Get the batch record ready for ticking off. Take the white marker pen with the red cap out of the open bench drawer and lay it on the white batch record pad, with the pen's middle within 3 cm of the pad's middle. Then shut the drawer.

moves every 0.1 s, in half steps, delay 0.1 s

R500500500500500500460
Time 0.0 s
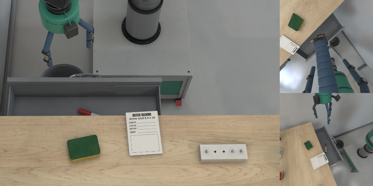C564 R474790427500600500400500498128e524648523

R507514497500500500460
R516538493500498500460
R527568491500496500500
R536592487500494500500
R542604486498494499460
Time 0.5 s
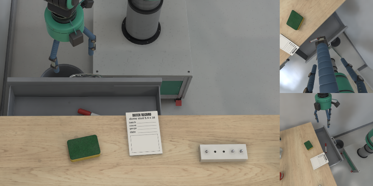C564 R477800426500600501400500496103e523651520

R545608485497494501469
R543608487497494501500
R545608485498494499500
R539610487498494499500
R536610487498492499500
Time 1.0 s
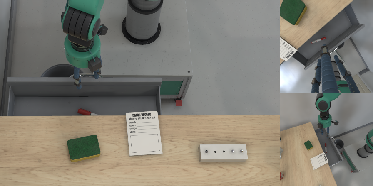C564 R489828422500600501400500490060e522661505

R532612490497492501500
R526614488497492501500
R521614492497494501500
R514612492498494499500
R509594494498494499500
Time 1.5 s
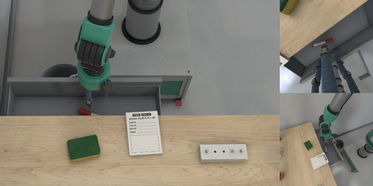C564 R496857419500600501401500484060e520676489

R505568496497494501500
R501538498497496501500
R500518500
hold
hold
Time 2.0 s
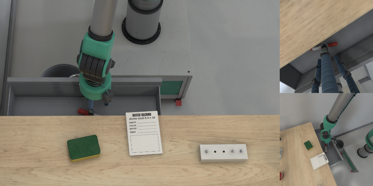C564 R496871419500600500402500480060e518687481

hold
R500500500
hold
R501514498
R500534496
R500554493
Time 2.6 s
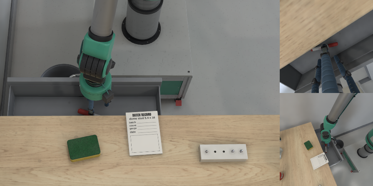C564 R497872418500600500402500480060e518688480

R499562490
R500558493
R499546497
R500526500
hold
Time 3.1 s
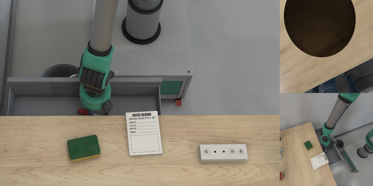C564 R496886417500600500402500480060e515698473

hold
R500500500499498502460
R500500500500498500460
R500500500500500500460
hold
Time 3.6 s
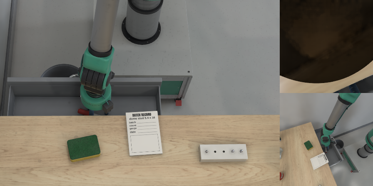C564 R497887417500600500402500480060e515699473

R500500500500500500460
R500498500500500500461
hold
hold
hold
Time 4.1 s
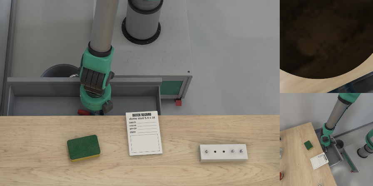C564 R496887417500600500402500480027e515699473

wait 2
R500474500
R500446500
R500414500
R501402503
R500388500503504499500
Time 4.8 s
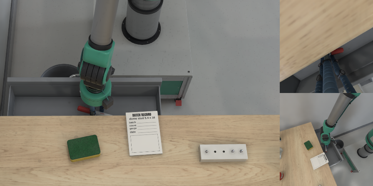C564 R496877417500600499402500480026e517692477

R500386500503510499500
R501388498503512499500
R504388498503514499500
R516396489501516498500
R531412477501518498500
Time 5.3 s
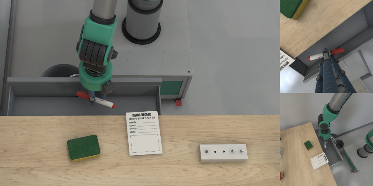C564 R497848416500600499401500488026e522673491

R552440459502524501500
R569470446502532501500
R584494437501534498500
R588502435499532497500
R589506433498530499500
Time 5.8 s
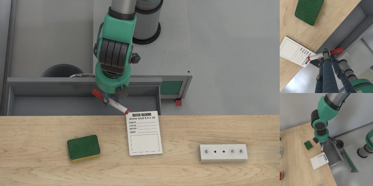C564 R511835406499600501401499511026e531669492

R589508433498530499500
R579508441498530499500
R565512449498530499500
R549528463497526498500
R535544475498520499500
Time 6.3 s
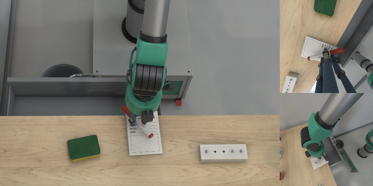C564 R532837390499600501407499538026e541675482

R518546486498512499500
R506536494
R500520500498502499500
hold
hold
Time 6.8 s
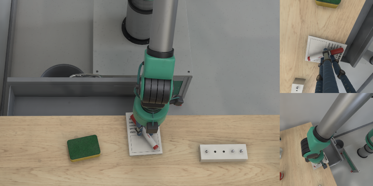C564 R537847386500600500412500547026e543682476

hold
R500500500500500500519
hold
hold
hold
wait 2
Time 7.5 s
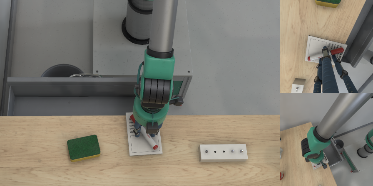C564 R537847386500600500412500547046e543682476

R500494500500500500506
R500474500
R498450503
R488428519497500501500
R477426537496500500500
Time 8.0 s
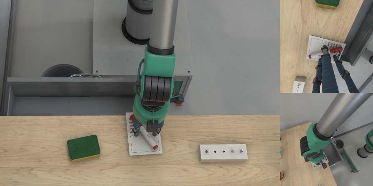C564 R536842387500600500412500547051e543679478

R462450564490502501500
R451486582486502500500
R444510593485504502500
R443514594483504504500
R444518593485502505500
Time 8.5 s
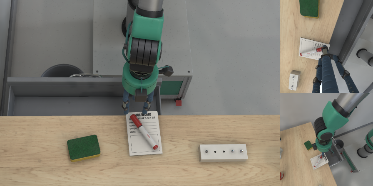C564 R526833403499599489412504548052e539665497

R444520593485502505500
R443520592487502506500
R444524593486504508500
R444526593487504509500
R444526593487504509500
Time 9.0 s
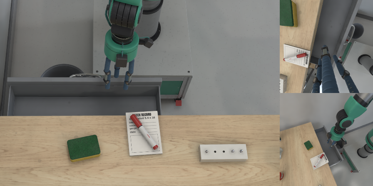C564 R512838427495597475413508549051e533659513

R444526590488502511500
R443528592488504511500e477500533
R444534590487504513500e472506522
R439542587484504514500e464520513
R440558581486504515500
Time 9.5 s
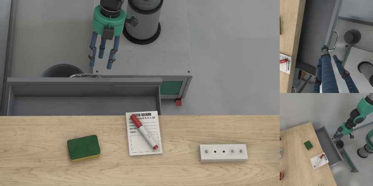C564 R499845449486592464414506551051e528659522

R450572565486506515500
R461588547490506513500
R471598531493504512500
R483604508495502508500
R490602496494502506500
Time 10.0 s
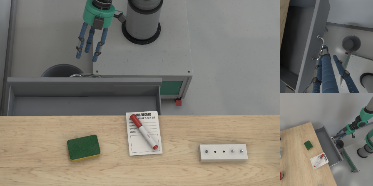C564 R487865465475586455415503553052e515675514

R496582491493502503500
R501556491495500504500
R501528494496500502500
hold
hold
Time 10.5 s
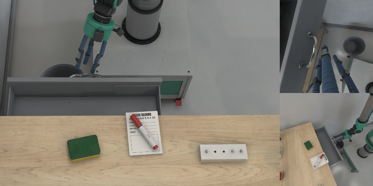C564 R486883464472583452416503554051e508693502

hold
hold
hold
R502500482
R503500462499500497500
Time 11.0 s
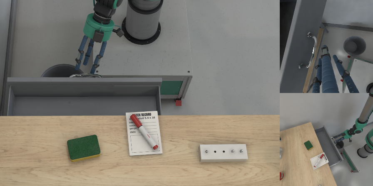C564 R486883464472583452416503554051e508694502

R502498447499498497500
R501498442499498497500
R501500427498498496500
R498498405496498495500
R498498397496498495500
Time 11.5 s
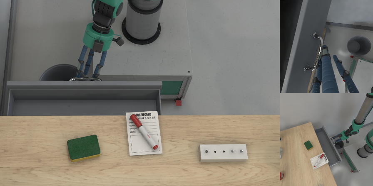C564 R487883451475584451415505553051e511694498

R500496398
R501496397495498497500
R500494398496498495500
R502494400
R500494401498498496500
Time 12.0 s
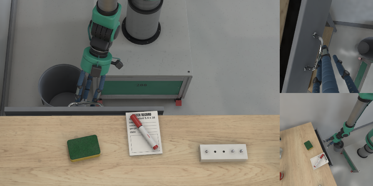C564 R487884426478584450414509551051e514697489

R502494409
R500494425495500497500
R502494444
R499494460497500498500
R500494469
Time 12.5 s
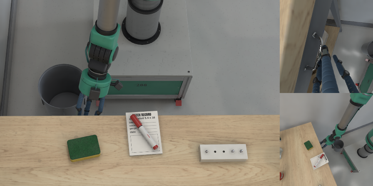C564 R487883406480584449414511550051e516701482

R500498477
hold
hold
R498498492
hold
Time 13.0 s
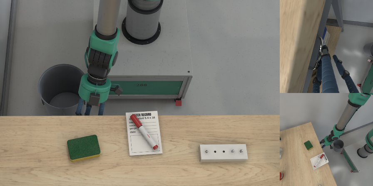C564 R488883402481583448414511550051e516701481

R498496496
R497490512
R497482536499500502540
R498476567501500503540
R500476587502502501540
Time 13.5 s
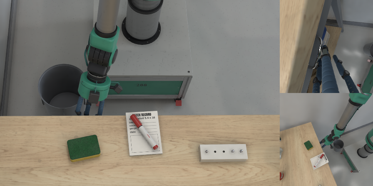C564 R487881404481583448414511550051e516699483

R498474593502502501540
R496472585502502504540
R498480567502500504540
R499486547502500501540
R498494525
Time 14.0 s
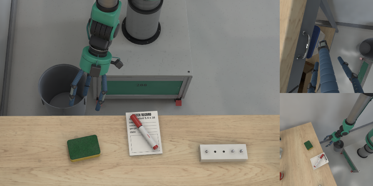C564 R487875425478583448414509550092e516690494

hold
hold
hold
hold
hold
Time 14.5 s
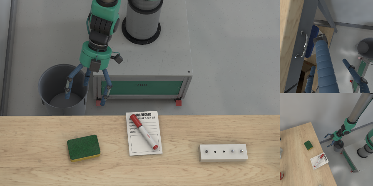C564 R487874428479583449414509551127e515689496

hold
hold
hold
hold
hold
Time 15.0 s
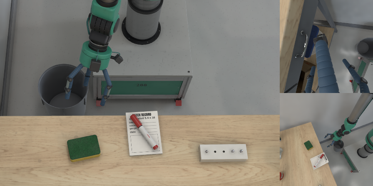C564 R487874428478583449414509551127e515689496

hold
hold
hold
hold
hold
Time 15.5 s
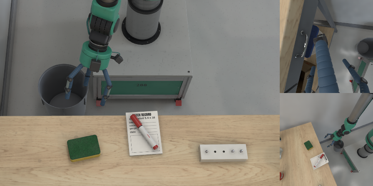C564 R487874428478583449414509551127e515689496

done
